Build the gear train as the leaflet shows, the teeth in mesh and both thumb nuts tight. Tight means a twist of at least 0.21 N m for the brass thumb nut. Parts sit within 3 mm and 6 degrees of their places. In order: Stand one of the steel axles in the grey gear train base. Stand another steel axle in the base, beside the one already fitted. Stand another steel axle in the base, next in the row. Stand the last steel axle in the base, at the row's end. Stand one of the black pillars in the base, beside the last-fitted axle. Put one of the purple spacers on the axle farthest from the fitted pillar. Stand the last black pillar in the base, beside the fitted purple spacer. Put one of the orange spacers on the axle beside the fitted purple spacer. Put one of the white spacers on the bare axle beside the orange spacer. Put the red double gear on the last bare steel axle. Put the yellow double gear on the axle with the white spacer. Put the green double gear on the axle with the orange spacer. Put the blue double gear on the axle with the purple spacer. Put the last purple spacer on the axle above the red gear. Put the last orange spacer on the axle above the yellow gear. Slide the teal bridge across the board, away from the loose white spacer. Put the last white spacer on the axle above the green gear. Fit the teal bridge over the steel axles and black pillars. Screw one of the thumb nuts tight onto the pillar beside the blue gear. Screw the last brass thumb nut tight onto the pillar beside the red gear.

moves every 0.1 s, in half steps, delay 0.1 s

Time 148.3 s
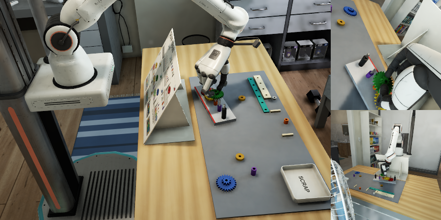C538 R534689512499600499428498431011t524543654i525587656m509564589r486560580l469559572e471565524

R499510499
R499510499
R497512500
R497512500
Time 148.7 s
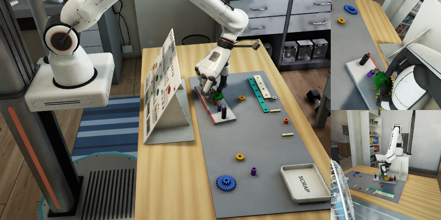C538 R534691512499600499428498430011t524543654i525587656m509564589r486560580l469559572e472566524

R499512499
R499510499
R499510499
R499510499
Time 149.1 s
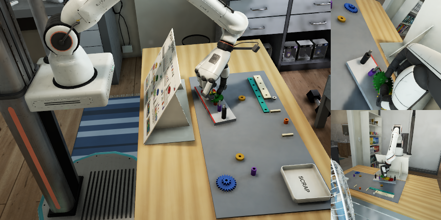C538 R534693512499600499428498430011t524543654i525587656m509564589r486560580l469559572e473567525

R500510497
R500510497
R499510499t500502499i500498500
R497508500t501500500i500499500
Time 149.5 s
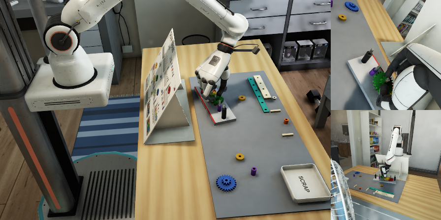C538 R535695512499600499428498430011t524543654i525587656m509564589r486560580l469559572e474568525

Rt500499500i500501500
R499502499t500498500i500502499
Rt500498500i500503500
Rt500497500i500503500
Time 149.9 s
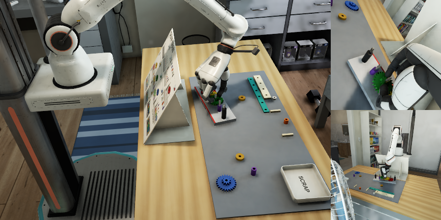C538 R535696512499600499428498430014t524541655i525589656m509564589r486560580l469559572e474569525

Rt499496500i499505500m500498507r500497504l500499502
Ri499505500m500499508r500498509l501497508
Rt500499500m500499508r500500507l501498505
R499496499m499500508r500499504l501498508
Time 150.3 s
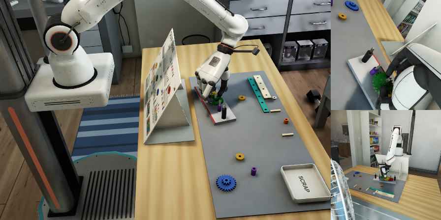C538 R535696512499600499428498430020t524538654i524594656m509563596r486558586l469557577e474569525

R499478499m499499507r500500503l501499506
R497458489500498500500m500499506
R496442466500496500500m500500503r500500503
R495444438500494500500m500500502r500500503
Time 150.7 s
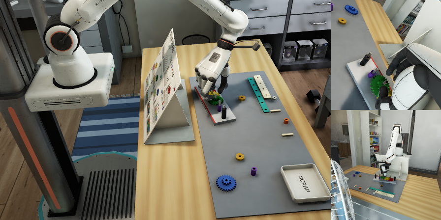C538 R534688509499600499429498429019t524538655i524595657m509562604r486558590l470556584e471564523

R495464411500492500500r500500503
R494488397499490501500r500500502
R494498391499488501500
R493498390499488499500t500498500i500502500
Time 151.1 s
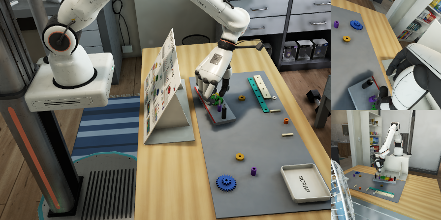C538 R534683491499600499434499425019t524538655i524595657m509562605r486557593l470556584e468559516

R493500390499488499500
R495502387497488500500i500501500
R497502388497488500500
R497502388497488500500
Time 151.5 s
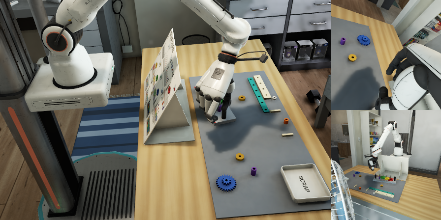C538 R533683467499600500441499419022t524537655i524597657m509562605r486557593l470556584e466556506

R495502390497488500500
R496502393499490499500
R496500393499490499500
R494500391497488500500
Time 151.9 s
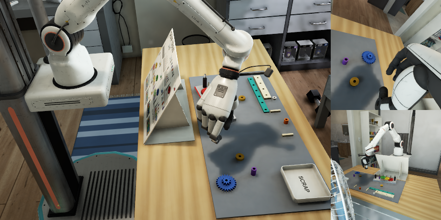C538 R532683444499600500448499414022t524536655i524597657m509562605r486557593l470556584e465557495

R493502393497488500500
R494510400497488497500
R495530414497490497500
R496548434499492499500
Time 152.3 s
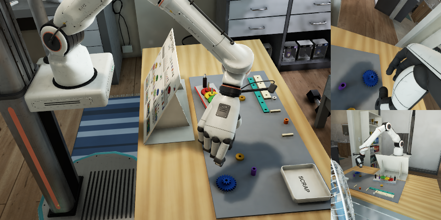C538 R531684421499600500456499410022t524536655i524597657m509562605r486557593l470556584e463559485

R498552463
R498540487
R499522499496500499500
hold
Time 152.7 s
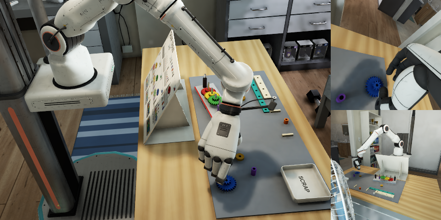C538 R531693414499600500459499409022t524536655i524597657m509562605r486557593l470556584e466565480

hold
hold
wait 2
R500500503
hold
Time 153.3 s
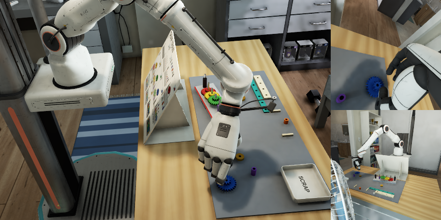C538 R531693414499600499459498409022t524536655i524597657m509562605r486557593l470556584e466565480

hold
hold
R499514501
R499528501
R499542501
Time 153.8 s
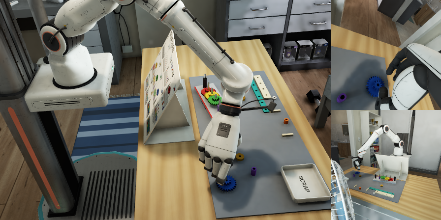C538 R531694414499600499459498409022t524536655i524597657m509562605r486557593l470556584e467566480

R499544501
R500536500
R499526501t500504500i500497500
R499514501t500506500i500495500
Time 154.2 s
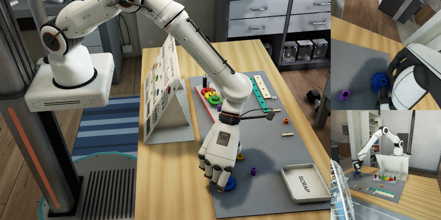C538 R531703414498600499459498409022t524536655i524597657m509562605r486557593l470556584e469571479

R497508500i500495500
Ri501495500
Ri501495500
Rt500501500i500495500
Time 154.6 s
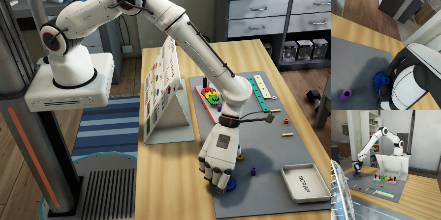C538 R531705414499600499459498409013t524542655i525591657m509562605r486557593l470556584e470572478

Rt500502500i500495500
Rt500499500i500499500
Rt500500499i500498499
Rt501503498i501496498m500500496r500500496l500500497
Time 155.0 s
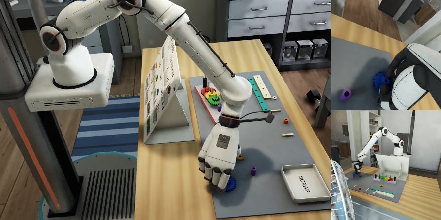C538 R531705414499600499459498409011t524543655i525588657m509562605r486557593l470556584e470572478

Rl501500496
R499502501t501504499i501495498m500500495r500500496
Rt500504499m500500495r500500496l501501496
R499498501i500496499r499500496
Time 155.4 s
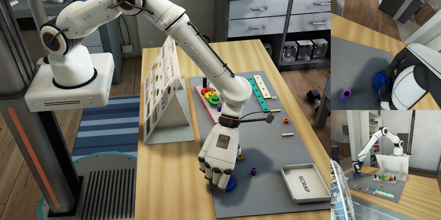C538 R531705414499600499459498409010t525543654i525587656m509562601r486557589l470556581e470572478

R500482500m500500496r499501496l501501497
R500460500t500505499m500500496r500501496l500501497
R497430500i501495499m500500496r500501496l500501497
R496410504m500500496r500501496l500501497
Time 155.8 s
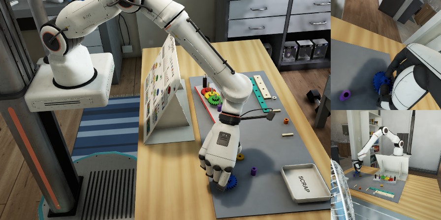C538 R531701414499600499459498409010t524543654i525587656m509562595r486558584l470557577e469570479

R497406524i501495498m500501496l500501497
R498416552500502500500r499502498
R499444581500504500500m500502498l500501499
R504474599501504501500
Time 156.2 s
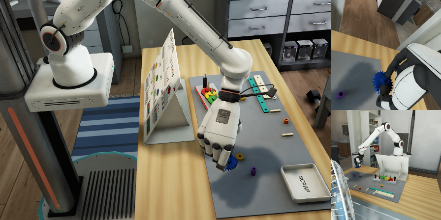C538 R531681419500600498458499409010t524543655i525586657m509563590r486559580l469559573e462558484

R506494612501504501500r500502499
R506500617501506501500
R505500616
R505500616501504501500
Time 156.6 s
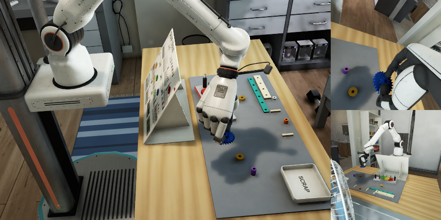C538 R533677445500600498454498411011t524543655i525586657m509564589r486561580l469559573e461552498

R505502616501504501500
R506502612501504501500
R510500607503504503500
R513500607504504501500
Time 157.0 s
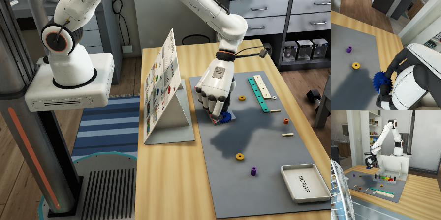C538 R534677466499600497452498412011t524543655i525586657m509564589r486561579l469559573e462552506

R513502610503504500500
R510506610503504500500
R507516599503504500500
R505528583503504500500
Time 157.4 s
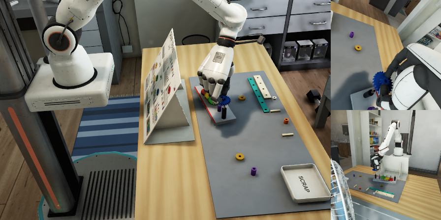C538 R536677490499600498449498414011t524543655i525586657m509564589r486561579l469559573e464554515

R501538552
R498540523
R497526503
hold
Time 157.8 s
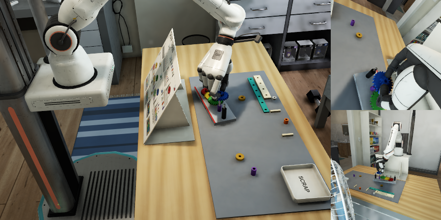C538 R537684502499600498448498415011t524543655i525586657m509564589r486561579l469559573e468559521

hold
hold
hold
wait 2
R497502497
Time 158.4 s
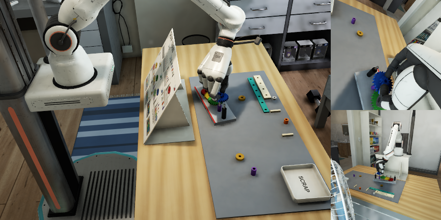C538 R537685502499600499448499415011t524543655i525586657m509564589r486561579l469559573e468559521

hold
hold
hold
R499502499499502501500
R497502500499504504500
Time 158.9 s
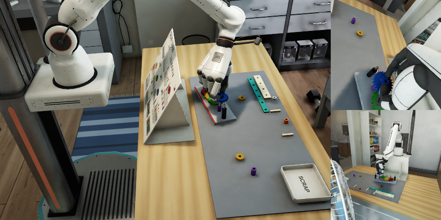C538 R537685502499600499448499415011t524543655i525586657m509564589r486561579l469559573e468559521

R497506500500504503500
R499508499
R497510497500502500500
R497508497
